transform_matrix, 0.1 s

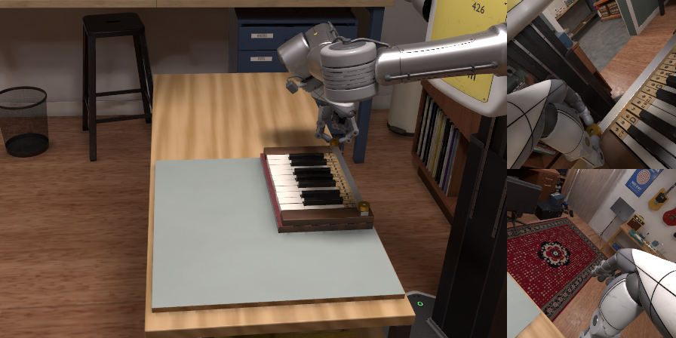R 594 -321 592, 0 0 -100, 100 0 0, 104, tips 9 -10 133, 25 112 135, 7 113 135, -11 113 131. L 312 -167 64, -1 0 -100, 83 -56 0, 8, tips 17 -34 122, 19 -68 124, 7 -48 68, -11 -46 60. Camera 1038 1060 810, -33 -79 -51, -93 37 3
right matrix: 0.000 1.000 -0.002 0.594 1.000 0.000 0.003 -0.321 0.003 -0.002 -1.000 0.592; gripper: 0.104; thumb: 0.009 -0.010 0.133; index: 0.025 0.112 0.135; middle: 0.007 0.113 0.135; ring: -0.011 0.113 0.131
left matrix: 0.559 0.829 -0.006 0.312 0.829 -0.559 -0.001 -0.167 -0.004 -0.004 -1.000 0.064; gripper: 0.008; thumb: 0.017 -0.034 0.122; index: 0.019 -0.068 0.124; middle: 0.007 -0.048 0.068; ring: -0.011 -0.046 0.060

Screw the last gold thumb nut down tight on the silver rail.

right matrix: 0.000 1.000 -0.001 0.595 1.000 0.000 0.001 -0.318 0.001 -0.001 -1.000 0.592
left matrix: 0.584 0.812 0.001 0.314 0.812 -0.584 0.001 -0.165 0.001 0.000 -1.000 0.064; gripper: 0.000; thumb: 0.018 -0.047 0.118; index: 0.021 -0.056 0.118; ring: -0.011 -0.047 0.060
